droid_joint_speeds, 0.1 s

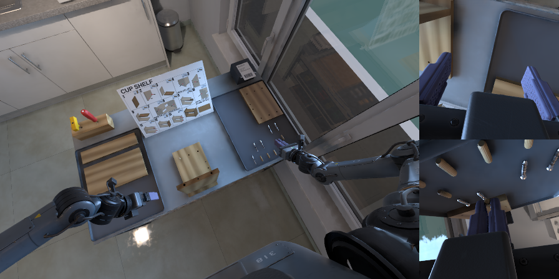R joints 15 64 -97 81 41 -15 -89, 335 -469 60, 74 -1 -67, 11 99 11, 6. L joints 73 58 -113 121 -49 -20 -37, 313 214 212, 0 -21 -98, 1 98 -21, 94. Torso joints 653. Base. Camera 209 -21 958, 30 -13 -94, -40 -92 0

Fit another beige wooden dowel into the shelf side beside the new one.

[0.11, 0.22, 0.13, 0.62, -0.55, -0.44, 0.39, 0.95, 0.01, 0.01, 0.00, 0.00, 0.00, 0.01, -0.01, 0.00, 0.000, 0.000, 0.000, 0.00]
